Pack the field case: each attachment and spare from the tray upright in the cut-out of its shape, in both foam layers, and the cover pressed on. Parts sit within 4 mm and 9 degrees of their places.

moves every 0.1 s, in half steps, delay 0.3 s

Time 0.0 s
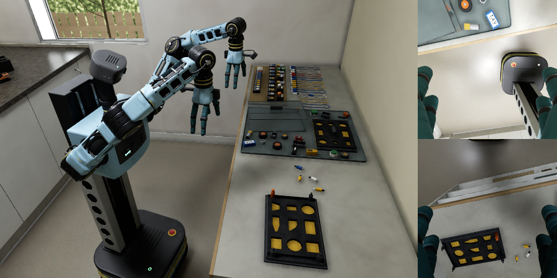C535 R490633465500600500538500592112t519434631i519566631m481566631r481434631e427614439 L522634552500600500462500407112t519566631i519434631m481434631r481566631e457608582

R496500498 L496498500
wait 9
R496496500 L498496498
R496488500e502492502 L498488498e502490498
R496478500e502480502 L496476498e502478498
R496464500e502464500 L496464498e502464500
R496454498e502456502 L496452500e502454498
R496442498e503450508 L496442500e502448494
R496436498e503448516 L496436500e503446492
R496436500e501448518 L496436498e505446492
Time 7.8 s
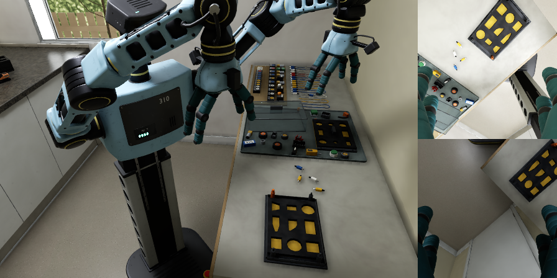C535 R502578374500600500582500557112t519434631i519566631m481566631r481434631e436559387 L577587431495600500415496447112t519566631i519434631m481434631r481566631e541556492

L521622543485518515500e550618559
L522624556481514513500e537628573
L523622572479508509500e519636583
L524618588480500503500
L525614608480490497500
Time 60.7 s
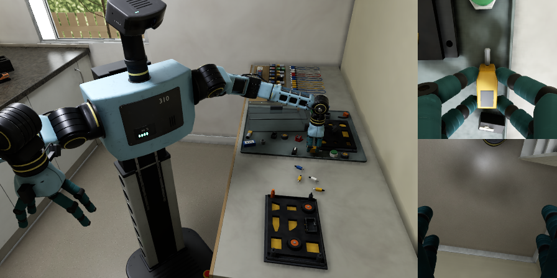C535 R413618352500600500600500500112t519434631i519566631m481566631r481434631e347596372 L607706519500600500479500402015t518515630i519484631m481484631r481516631e533635534

L453456427500534500500e483504511
L440480410500540502500
L436490406500542502500
L436496404500544502500
L438498402500544502500
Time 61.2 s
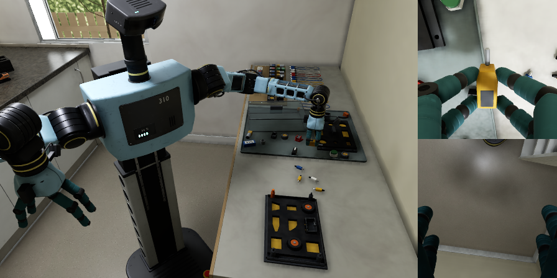C535 R413618353500600500600500499112t519434631i519566631m481566631r481434631e347595372 L601692509501600500465500406015t518515630i519484631m481484631r481516631e530632538

L438496402498546502500
L438496402498544502500
L436498404498544502500
L436500402498544500500
L436500402498544500500
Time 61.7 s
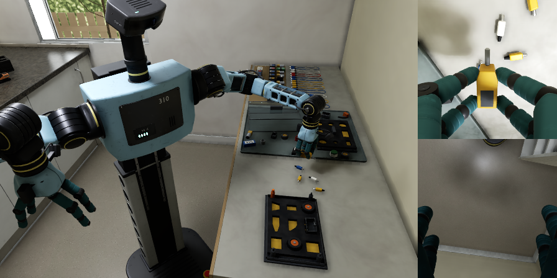C535 R413618352500600500600500500112t519434631i519566631m481566631r481434631e347596372 L589691489501600501439501421015t518515630i519484631m481484631r481516631e530632538

L438500402498544502500
L440500402498544502500
L442500406498544502500
L447498416498540502500
L455496427496536502500e568394434
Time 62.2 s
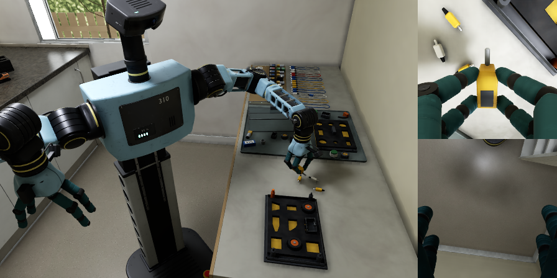C535 R413618352500600500600500500112t519434631i519566631m481566631r481434631e347596372 L575691466501600501415501448015t518515630i519484631m481484631r481516631e538628534

L460496437498532500500e571340402
L458498431498536500500e563326366
L449502418498540502500
L440504404498542504500
L436506402498544504500
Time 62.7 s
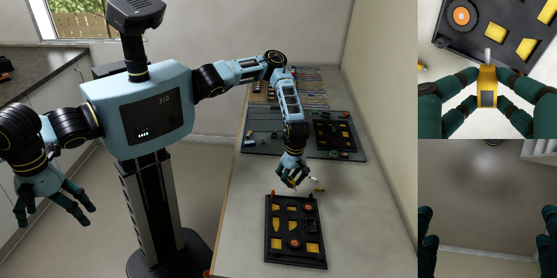C535 R413618352500600500600500500112t519434631i519566631m481566631r481434631e347595372 L565691449501600500404501472015t518515630i519484631m481484631r481516631e554608520

L442508406498542502500
L449514416496538502500e495486387
L462532439496528502500
L474546462496518502500
L487552483
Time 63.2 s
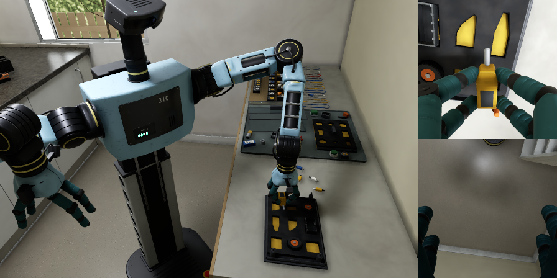C535 R413618352500600500600500499112t519434631i519566631m481566631r481434631e347595373 L553693428501600501400501506014t518515630i519485631m481484631r481516631e560588488

L494548494e495516456
L498536500e491504459
L498524500
hold
L500504502
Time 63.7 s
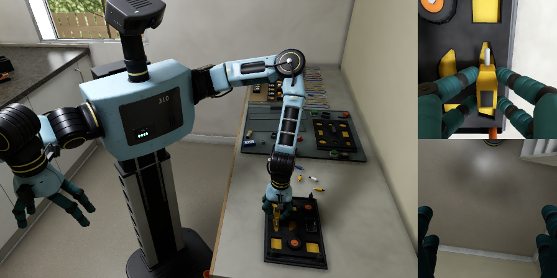C535 R413618352500600500600500500112t519434631i519566631m481566631r481434631e347595373 L548703421500600500401500516014t518515630i519485630m481484631r481516631e559590473

hold
hold
hold
L500502502t500490497m500520491r500481491e495496488
L500504502502500498500
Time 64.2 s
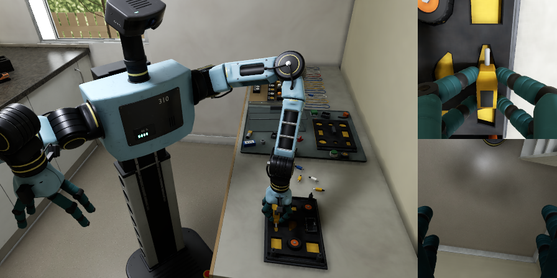C535 R413618352500600500600500500112t519434631i519566631m481566631r481434631e347596373 L548705421500600499401500516014t518515630i519485630m481484631r481516631e558590469

L500504502
L502504504e495496484
L502506504500500498500
hold
L500504502
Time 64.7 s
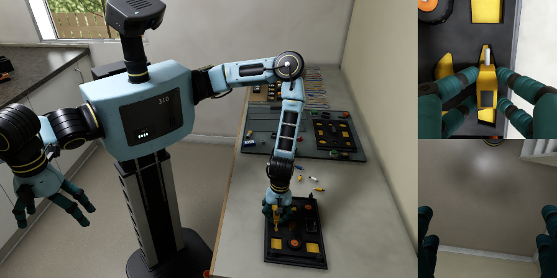C535 R413618352500600500600500500112t519434631i519566631m481566631r481434631e347596373 L548706421500600500401500516014t518515631i519485631m481484631r481516631e557590467

hold
hold
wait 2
R500506502e500506500 L500506502e498506496
R500516502e500514500 L500514502e498514496
R500520502e500520500 L500518502e498520498
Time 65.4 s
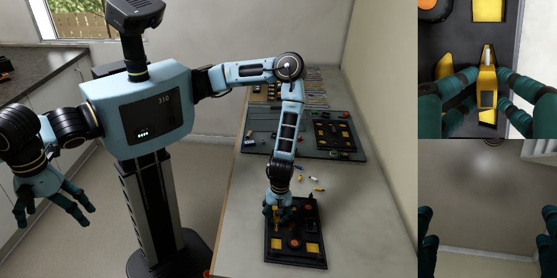C535 R413618352500600500600500500112t519434631i519566631m481566631r481434631e347595373 L548707421501600500401501516014t518515631i519485631m481484631r481516631e557589465

L500512502
hold
hold
R500500504
hold
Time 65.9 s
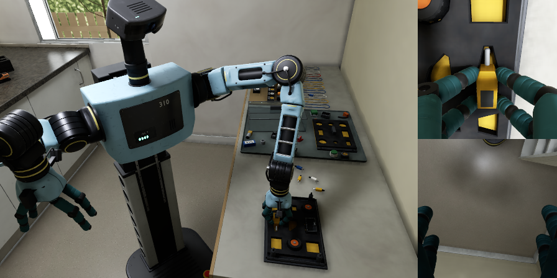C535 R413621352500600500600500500112t519434631i519566631m481566631r481434631e347598373 L548709421501600500401501517014t518515631i519485631m481484631r481516631e557592465

hold
Lt500492497i500513495m500515494r500485494
Lt500497499i500504498m500505498r500495498
Lt500501500i500499500m500499500r500501500
Lt500503500i500497500m500497500r500503500
Lt500505500i500496500m500496500r500504500
Lt500504500
Lr500503500
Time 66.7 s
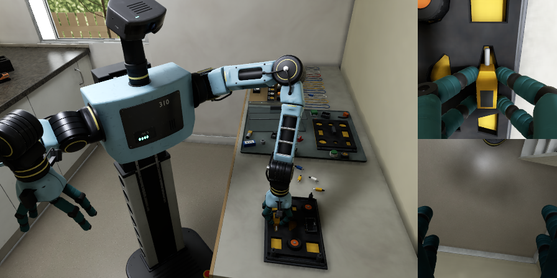C535 R413621352500600500600500500112t519434631i519566631m481566631r481434631e347598373 L548709421501600500401501516015t519515631i519484631m481483631r481516631e557592465

Lt500502500r500503500
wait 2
Lt500501501
Lr500502501
hold
Lr500499500
L500500502
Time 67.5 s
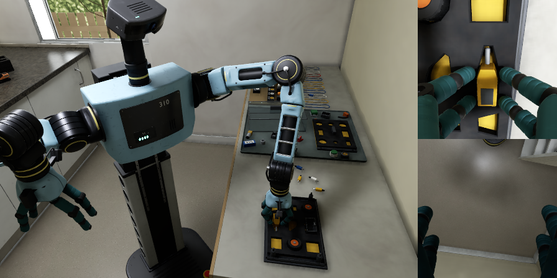C535 R413621352500600500600500500112t519434631i519566631m481566631r481434631e347598373 L549709421501600500401501516024t519520631i519479631m481479631r481522631e557592465

L498490502
L498476502t500502500e505496520
L498456502t500501500e509490539
L500440502
L500428502500500502500i500499500
L500422502r500501500
L500426502
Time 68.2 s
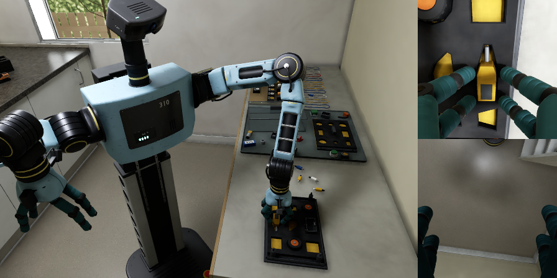C535 R413621352500600500600500500112t519434631i519566631m481566631r481434631e347598373 L548706421501600500401501516026t519521631i519479631m481479631r481521631e557591468

L500436502
L500450502
L498462502
L498478502
hold
